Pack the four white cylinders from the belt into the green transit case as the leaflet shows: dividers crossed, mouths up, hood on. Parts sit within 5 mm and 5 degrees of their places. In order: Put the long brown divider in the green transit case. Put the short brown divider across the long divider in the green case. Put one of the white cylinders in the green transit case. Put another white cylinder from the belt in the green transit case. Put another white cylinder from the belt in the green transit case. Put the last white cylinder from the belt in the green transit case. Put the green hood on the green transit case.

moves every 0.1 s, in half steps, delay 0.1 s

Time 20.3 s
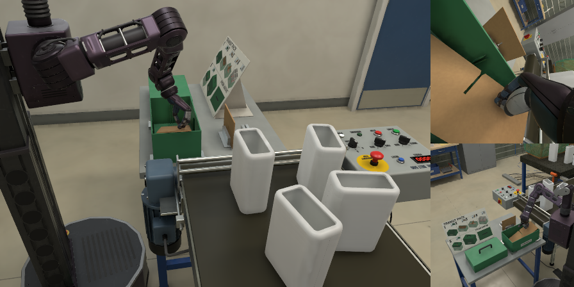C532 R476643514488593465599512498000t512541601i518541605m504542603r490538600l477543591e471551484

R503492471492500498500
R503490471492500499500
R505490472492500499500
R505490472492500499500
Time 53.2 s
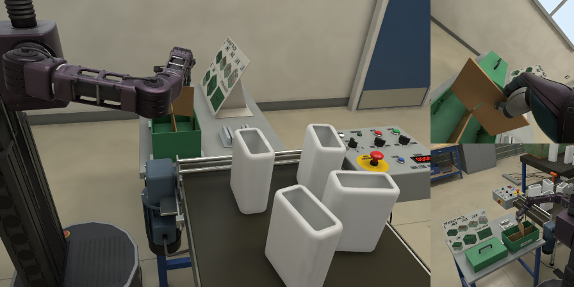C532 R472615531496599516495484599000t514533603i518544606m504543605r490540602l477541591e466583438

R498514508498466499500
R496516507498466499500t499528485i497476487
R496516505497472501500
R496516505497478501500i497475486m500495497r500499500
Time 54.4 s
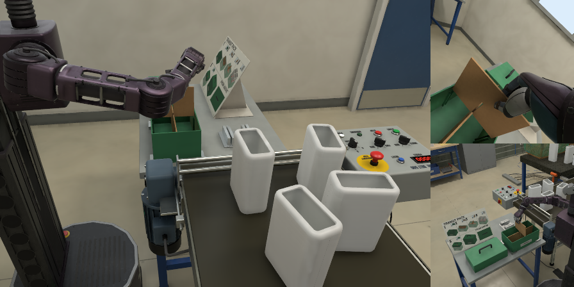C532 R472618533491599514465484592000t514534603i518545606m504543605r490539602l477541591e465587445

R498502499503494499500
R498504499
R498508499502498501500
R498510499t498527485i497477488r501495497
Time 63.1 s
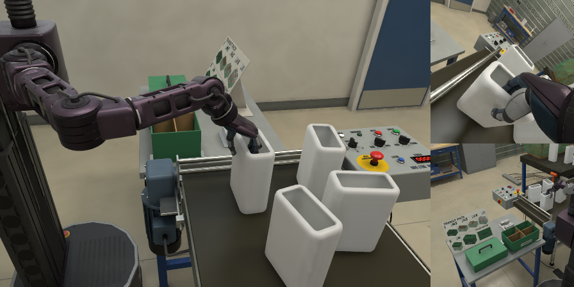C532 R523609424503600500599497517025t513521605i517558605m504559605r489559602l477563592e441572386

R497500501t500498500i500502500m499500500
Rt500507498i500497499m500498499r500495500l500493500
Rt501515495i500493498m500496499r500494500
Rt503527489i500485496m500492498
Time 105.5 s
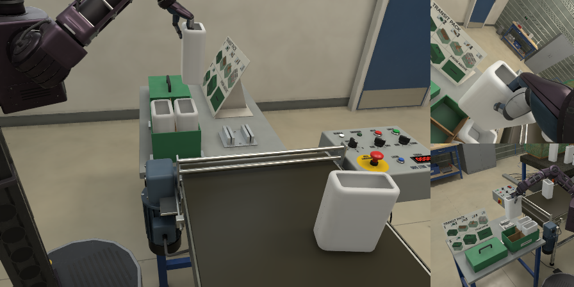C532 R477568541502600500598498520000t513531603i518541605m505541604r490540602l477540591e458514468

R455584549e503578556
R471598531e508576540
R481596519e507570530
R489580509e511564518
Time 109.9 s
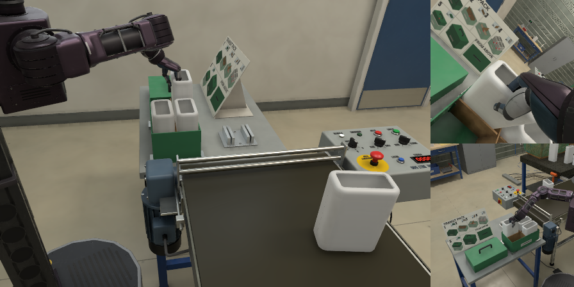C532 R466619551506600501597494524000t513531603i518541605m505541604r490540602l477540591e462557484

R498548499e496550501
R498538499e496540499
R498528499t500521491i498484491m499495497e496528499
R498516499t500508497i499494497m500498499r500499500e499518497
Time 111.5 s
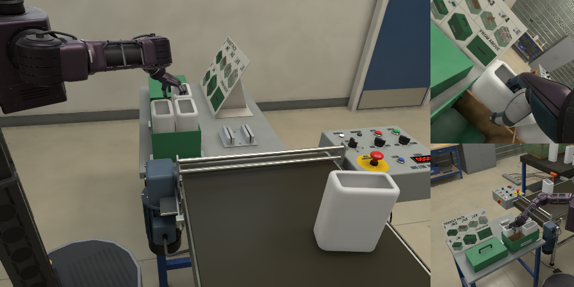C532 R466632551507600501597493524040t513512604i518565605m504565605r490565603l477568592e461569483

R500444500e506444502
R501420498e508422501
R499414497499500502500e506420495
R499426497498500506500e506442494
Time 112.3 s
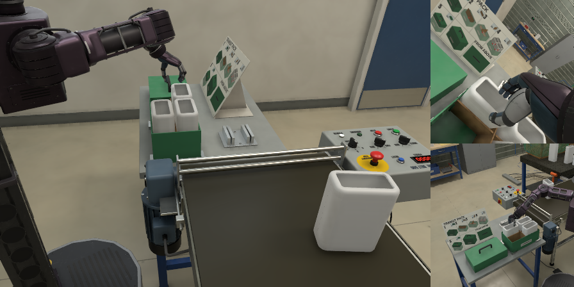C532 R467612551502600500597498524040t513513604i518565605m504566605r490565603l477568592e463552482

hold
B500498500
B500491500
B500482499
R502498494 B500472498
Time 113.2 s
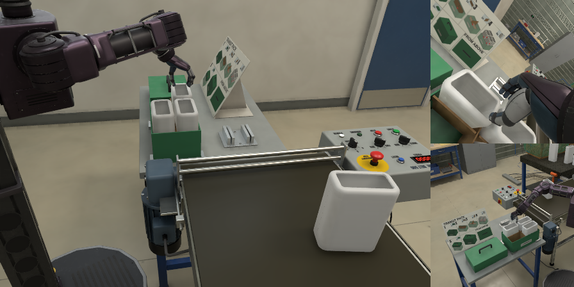C532 R477612540502600499597498523040t513513604i518565605m504566605r490565603l477568592e474551467

B493431496
B482417494
B471402495
R485500487 B462391497
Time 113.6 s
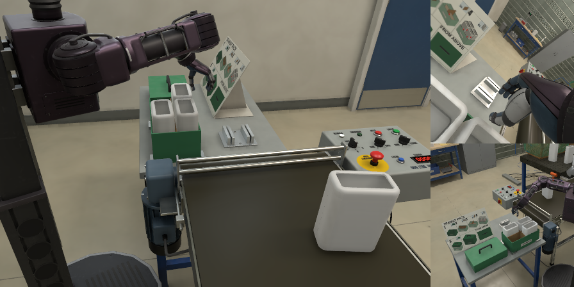C532 R497611529502600500598498520040t513513604i518565605m504566605r490565603l477568592e494549455

R483500480 B457386498
B469395504
R506516460 B492417506
B505435501
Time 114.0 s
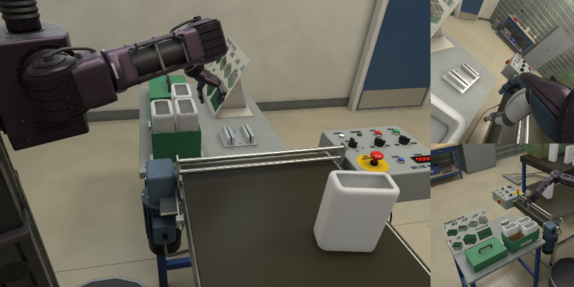C532 R503607489505600502598495518040t513513604i518565605m504566605r490565603l477568592e507549415

R504530579 B511453503
R458520594 B506466501
B500477503
B497487502
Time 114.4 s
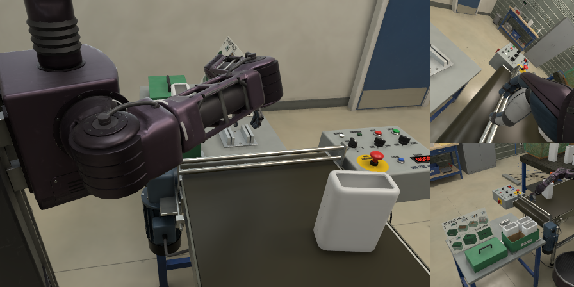C532 R529613469499600500598501519040t513513604i518565605m504566605r490565603l477568592e513553406

R488480467 B494497498
hold
hold
R494502498
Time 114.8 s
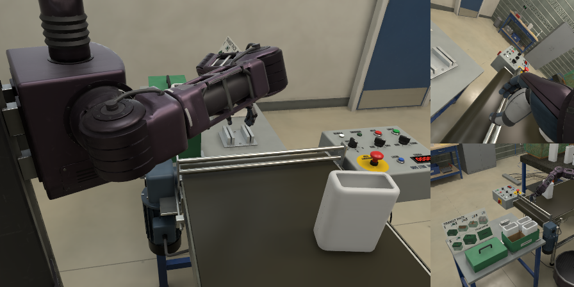C532 R525611468501600502598498520040t513513604i518565605m504566605r490565603l477568592e516549400

hold
hold
hold
hold
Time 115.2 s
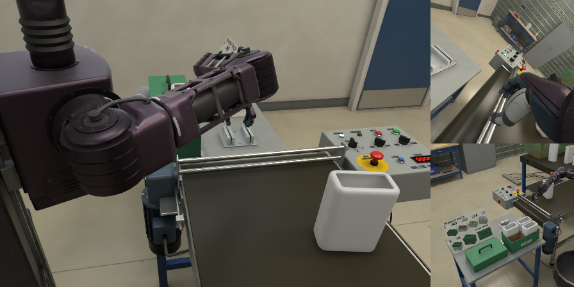C532 R524611466502600500598498519040t513513604i518565605m504566605r490565603l477568592e514552402

hold
hold
hold
R498496487501498498500 B500500500
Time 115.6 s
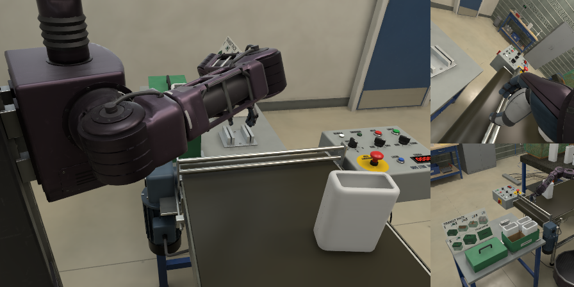C532 R526612468501600501598499520040t513513604i518565605m504566605r490565603l477568592e517550400

R512492475501490498500
R528486457500480500500e557476428
R542478442499470502500e568458398
R550474430497464501500e570458378
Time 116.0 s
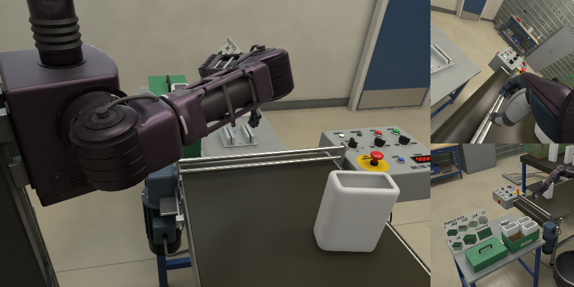C532 R527610463503600501597497524040t513513604i518565605m504566605r490565603l477568592e520547395

R553472420498460499500e569470360
R552470416500460500500e566494351
R549470413500460500500
R549472413499460502500
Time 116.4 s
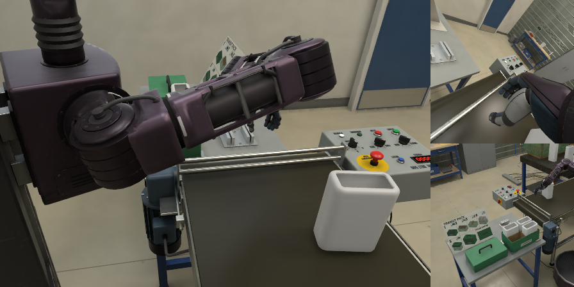C532 R540604447503600502586497550040t513513604i518565605m504566605r490565603l477568592e531539374

R549472413497460501500
R546472414497462501500
R548476416498462499500e503512373
R549480419497460501500
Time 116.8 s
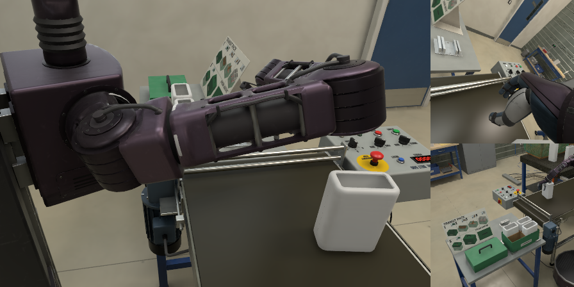C532 R551598429502600502570497572040t513513604i518565605m504566605r490565603l477568592e537537348

R545482424497460501500
R546484422498460499500
R549488419500460500500
R553490414500460500500
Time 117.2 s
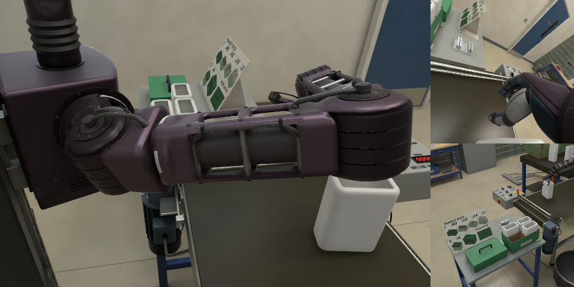C532 R561593413501600502548497588040t513513604i518565605m504566605r490565603l477568592e534538329

R552494409498460499500
R551498407498460499500
R549502411498462499500e500544481
R546504420498464499500e504534499
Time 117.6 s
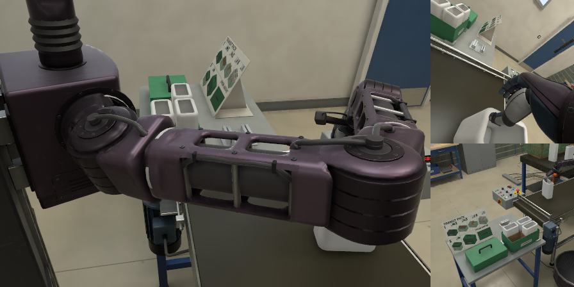C532 R573592395501600503523497597040t513513604i518565605m504566605r490565603l477568592e531546315

R532508439498474499500
R520512458498484499500
R505512478
hold
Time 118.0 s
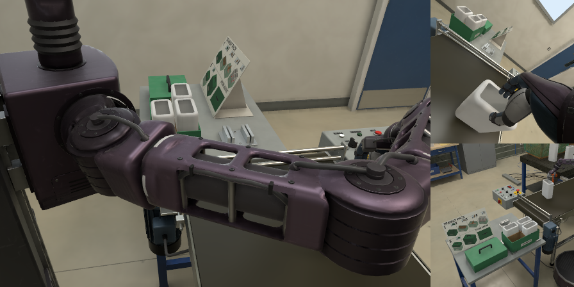C532 R582593381500600504505496600040t513513604i518565605m504566605r490565603l477568592e530549312

hold
R486500506
hold
R489512507
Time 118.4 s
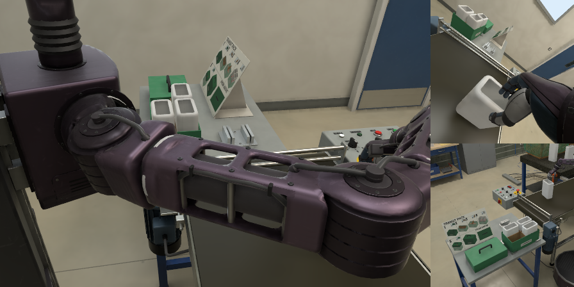C532 R583594379500600503505497600040t513513604i518565605m504566605r490565603l477568592e530550312

R494534513
R494550513496498501500t500505500i500495500m500495500r500495500l500496500
R491556510
R487556507t500505500m500495500r500494500
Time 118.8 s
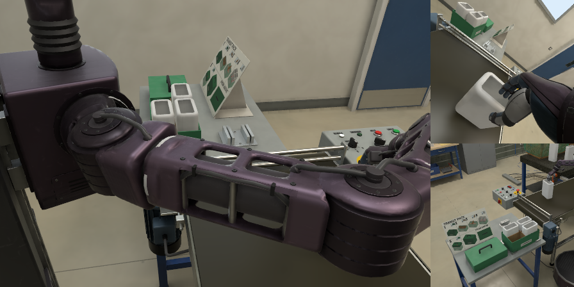C532 R584599380500600503505497600039t513513604i518565605m504565605r490565603l477567592e531552313

R486552506t500504500i500496500m500495500r500496500l500496500
R485540508t500504500l500496500
R483520507t500504500m500499500l500496500
Rt501515496i500492498m500497499
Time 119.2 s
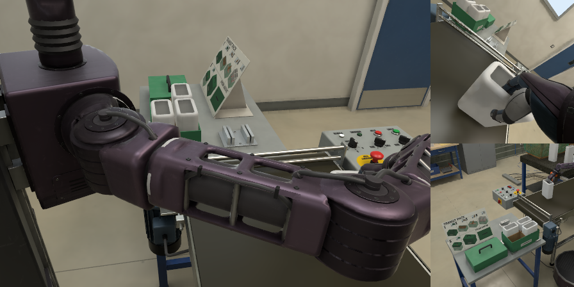C532 R585609380500600502506498600027t513519604i518559605m504558605r490559603l477562592e532556314

Rt500504499i500497500m500498500
R481500509t501511497i500494499m500495499r499494500l500494500
Rt499493502i500499501m500496501l500495500
Rt499494502i500497501m500496501r500494500l500495500
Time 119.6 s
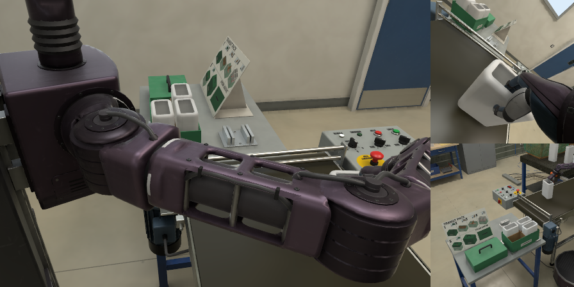C532 R585610380500600502506498600015t513527603i518554605m504556605r490557603l477559592e532556315

Ri500498501m500496501r500494499l500494500
Ri500496500m500495500r500494500l500494500
Ri500494500m500494500r500494500l500494500
Ri500494500m500494500r500495500l500494500
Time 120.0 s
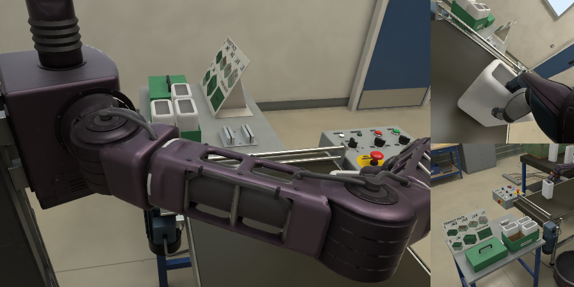C532 R585610380500600502506498600016t512522605i518551605m504550606r489549602l477551592e532556315

Ri500495500m500494500r500495500l500494500
Rt501506499i500495499m500498499
Rt502520494i499491496m500496497
Rt500506500i500497500m500498500
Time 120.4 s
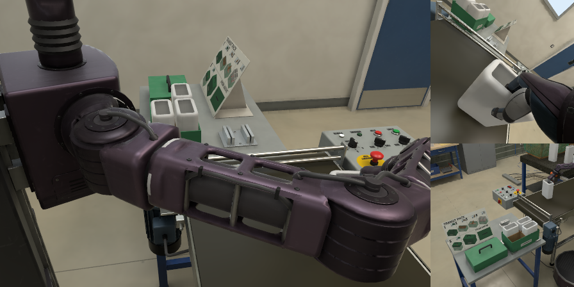C532 R585610380500600502506498600009t512522605i518544605m504544606r489543603l476544592e532556315

Ri500500501
Rt501509497i500495497m500498499r500496499l500497500
Rt503523489i499488493m500495496
Rt504531483i499484491m500493495
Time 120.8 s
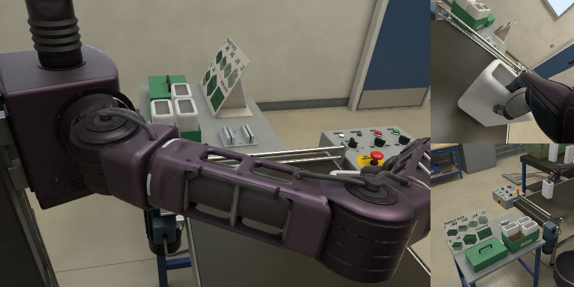C532 R585610380500600502506498600002t513528605i517542606m504542606r489543603l476544592e532556315

Rr502495498l501497499
Rt503528485i498482491m501492496r502494497
Ri498481490l501498499
Ri499480490r501496498
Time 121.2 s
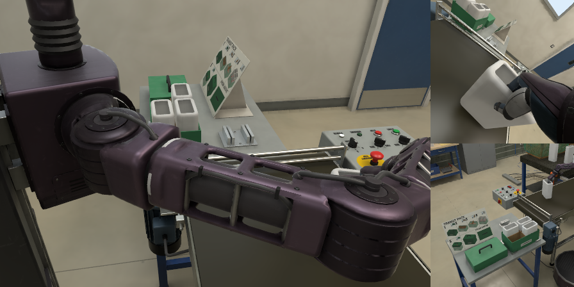C532 R585610381500600502506498600000t514532603i517542605m502541604r490540602l477540592e532556315

Rt503528485
hold
R481494507
R479468506498498499500e510498522
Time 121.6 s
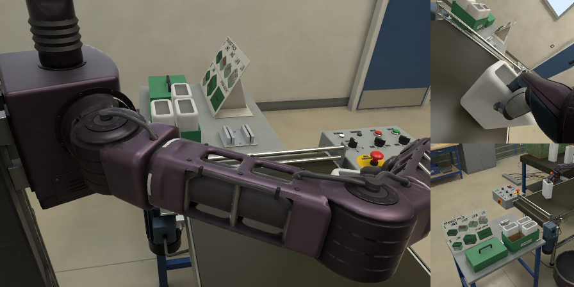C532 R585610380500600502506498600000t514531603i517542605m503541604r490539602l477539591e532556315

R477438507498502499500e506482514
R470420509500516500500
R461422511500528500500
R451438514498536499500
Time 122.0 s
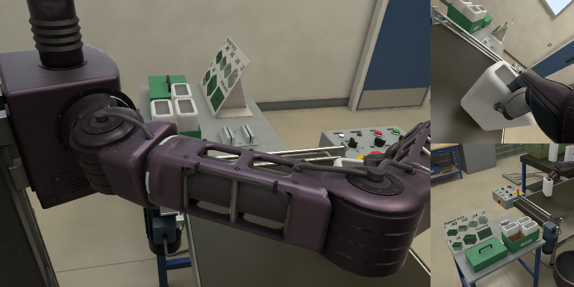C532 R584600381501600502511498599000t514531603i517542605m503540604r490539602l477539591e531551312

R449452515497538501500r500498499
R451460516499540502500
R453460516499540502500
R450460518499540502500
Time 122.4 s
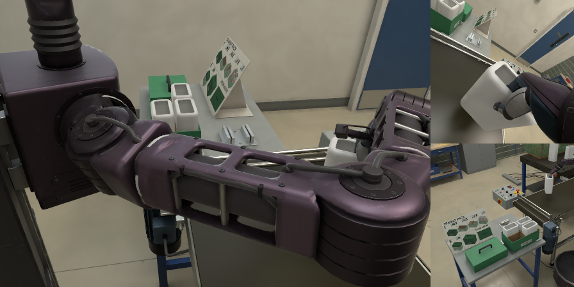C532 R576590382501600502535498593000t514531603i517542605m503540604r490539602l477539591e527546307

R451460516499538502500
R451460514500538500500e492484493
R456462513500536500500
R460470513502530501500
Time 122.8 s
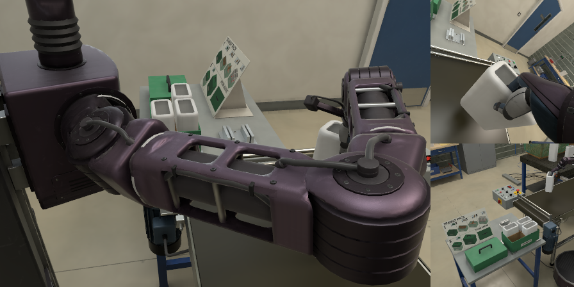C532 R570583384502600501556498583000t514531603i517542605m503540604r490539602l477539591e525541305

R469478511501522503500t502529485m501494497
R479488508499512502500
hold
hold
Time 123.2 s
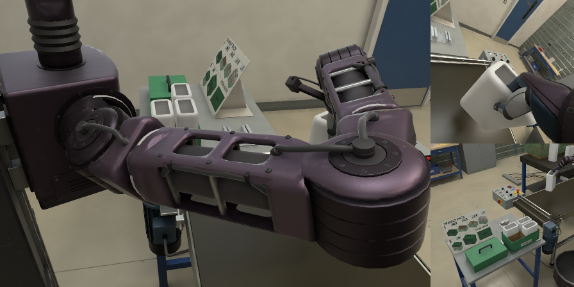C532 R564577386502600502571497570000t514531603i517542605m503541604r490539602l477539591e524538306

R492500504500500500500
hold
hold
B500501500
B500505499
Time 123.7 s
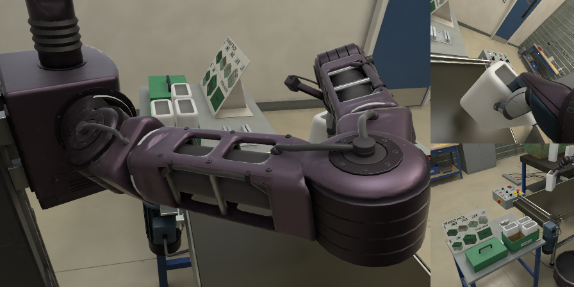C532 R564577386502600501572498569000t514531603i517542605m503541604r490539602l477539591e524538306

B499511499
B498517499
R490498512 B497522500
Rt501529484 B497528499
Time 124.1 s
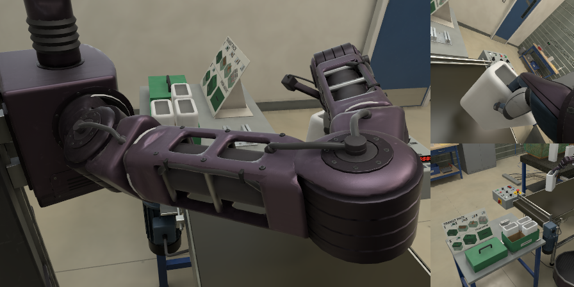C532 R562577387502600502572497569000t514531603i517542605m503541604r490539602l477539591e522538309

B497533497
R494500505500500500500 B497538497
R507502490 B496541497
B497545494
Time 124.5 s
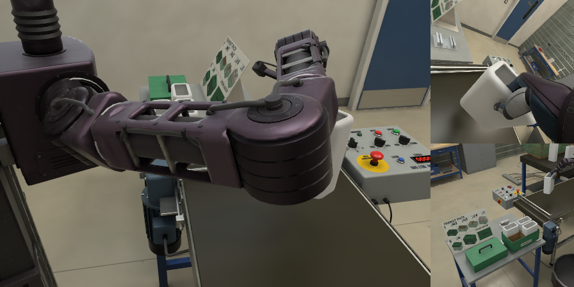C532 R549575402503600500572497569000t513531603i517542605m503541604r490539602l477539591e513538319

R530514484 B498549493
B498553493
B497559495
R524514503500500500500 B494568500
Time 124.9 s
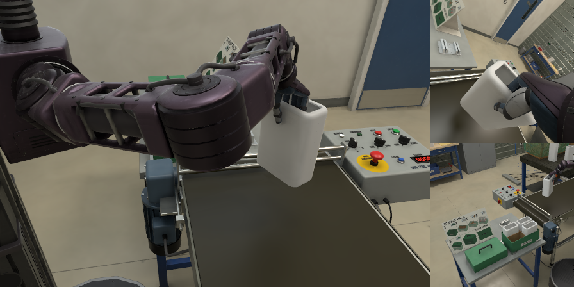C532 R539575410503600501575497566000t513531603i517542605m503541604r490539602l477539591e500540332

B491573501
B494570495
B500568488
R447470441 B504574489
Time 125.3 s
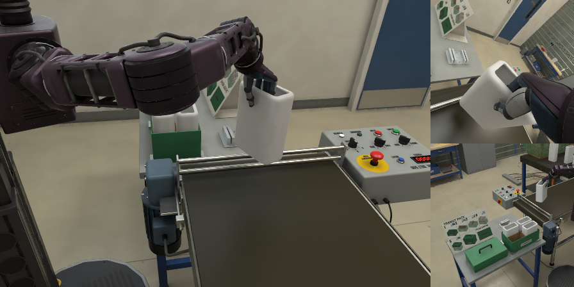C532 R530579435501600499575499567000t513531603i517542605m503541604r490539602l477539591e483541354

B502575486
B494571493
B491571495
B494573493
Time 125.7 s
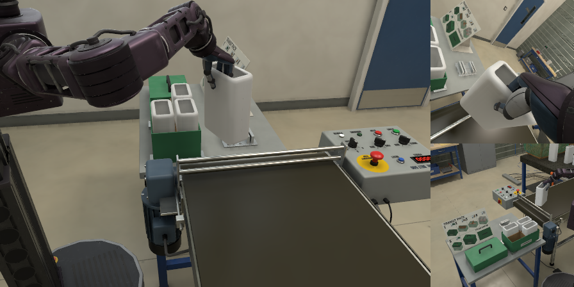C532 R503573453505600503577494564000t513531603i517542605m503541604r490539602l477539591e463541377

B496573492
B495572491
B494572491
B495572492
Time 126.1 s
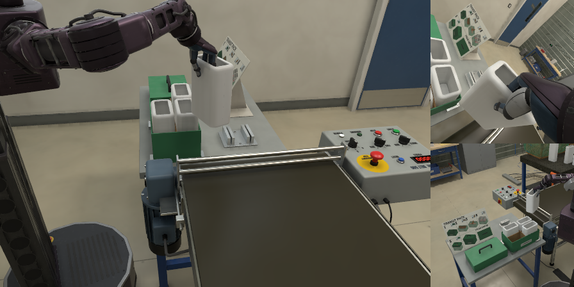C532 R493577481502600501578498562000t513531603i517542605m503541604r490539602l477539591e446540404

B496570493
B496567493
B496564493
B496562493
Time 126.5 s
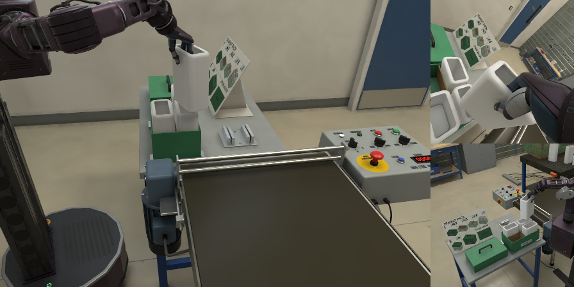C532 R477577505503600501580497560000t513531603i517542605m503541604r490539602l477539591e429540429

B496559494
Rt501529484r500499499 B496554494
B497550495
B497546495
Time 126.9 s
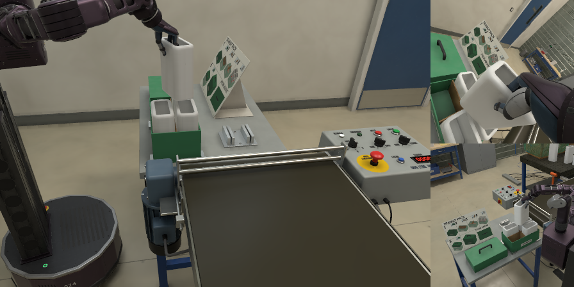C532 R464577525503600501581497559000t513531603i517542605m503541604r490540602l477539591e415540449

B497541496
B497537496
B498532497
B498527497
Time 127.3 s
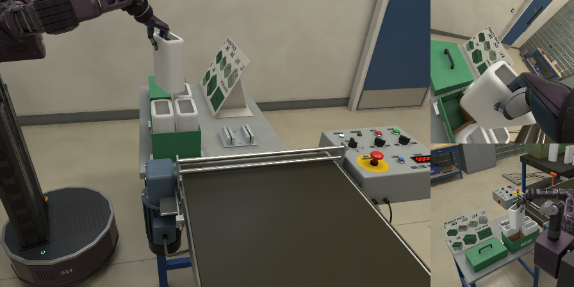C532 R456577539503600501582497558000t513531603i517542605m503541604r489540602l477539591e405540464

B499522497
B499516498
B499511499
hold
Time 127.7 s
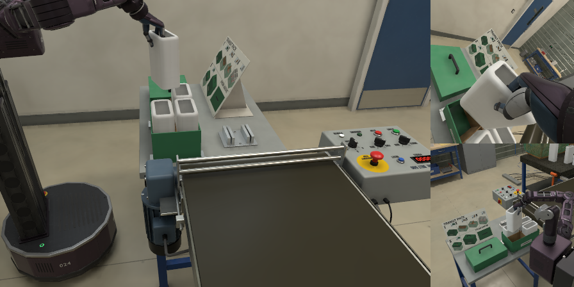C532 R451577546503600501582497557000t513531603i517542605m503541604r489540602l477539591e400540472

hold
hold
hold
hold
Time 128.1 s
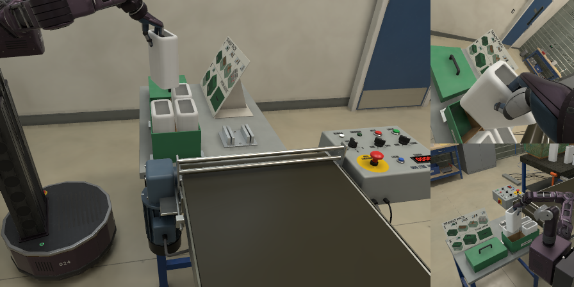C532 R451577547503600501582497557000t513531603i517542605m503541604r489540602l477539591e399540473

R482502503501510498500
R470510501501522498500
R459520497500530500500
R461530498500534500500
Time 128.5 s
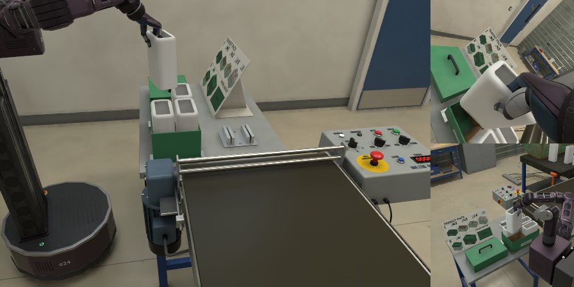C532 R449578547503600501586497552000t513531603i517542605m503541604r489540602l477539591e399540473

R477552499501532498500
R497570501501526498500
R512570502500516500500
R518556504i498480489m501494497r500499500
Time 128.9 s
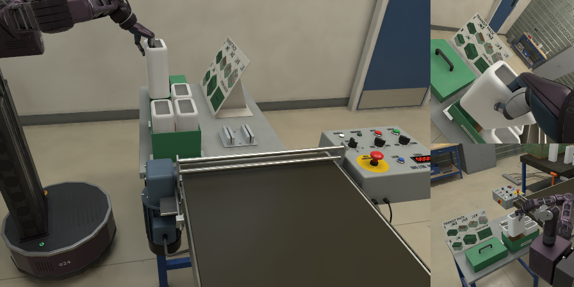C532 R444588546504600501595496532000t513531603i517542605m503541604r489540602l477539591e400543473

R512530502
hold
R497498501
hold
